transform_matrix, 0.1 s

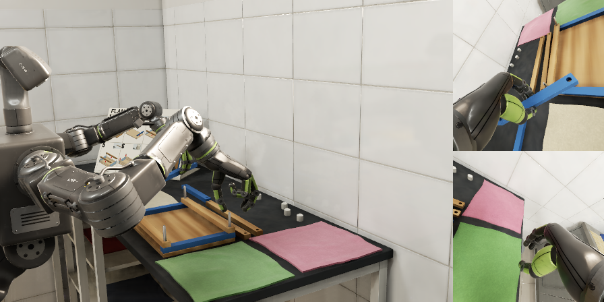R 412 -380 177, 0 0 -100, 94 -34 0, 32, tips 15 24 124, 24 70 125, 7 71 125, -10 40 66, -21 39 59. L 525 191 126, 1 -1 -100, -56 83 -1, 16, tips 15 -32 124, 24 -63 126, 7 -63 125, -10 -42 56, -22 -42 51. Base. Camera -142 -1356 549, 47 86 -21, 87 -49 -3
right matrix: 0.344 0.939 0.003 0.412 0.939 -0.344 0.003 -0.380 0.004 0.002 -1.000 0.177; gripper: 0.032; thumb: 0.015 0.024 0.124; index: 0.024 0.070 0.125; middle: 0.007 0.071 0.125; ring: -0.010 0.040 0.066; little: -0.021 0.039 0.059
left matrix: -0.828 -0.560 0.007 0.525 -0.560 0.828 -0.005 0.191 -0.003 -0.008 -1.000 0.126; gripper: 0.016; thumb: 0.015 -0.032 0.124; index: 0.024 -0.063 0.126; middle: 0.007 -0.063 0.125; ring: -0.010 -0.042 0.056; little: -0.022 -0.042 0.051
base: 0.000 0.000 0.000

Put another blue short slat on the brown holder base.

right matrix: 0.344 0.939 0.003 0.412 0.939 -0.344 0.003 -0.381 0.004 0.002 -1.000 0.178; index: 0.024 0.071 0.125; ring: -0.010 0.041 0.065; little: -0.021 0.039 0.060
left matrix: -0.898 -0.440 0.000 0.501 -0.440 0.898 -0.005 0.178 0.002 -0.005 -1.000 0.124; gripper: 0.002; thumb: 0.017 -0.055 0.115; index: 0.022 -0.051 0.122; middle: 0.006 -0.052 0.120; ring: -0.010 -0.043 0.056; little: -0.021 -0.042 0.051
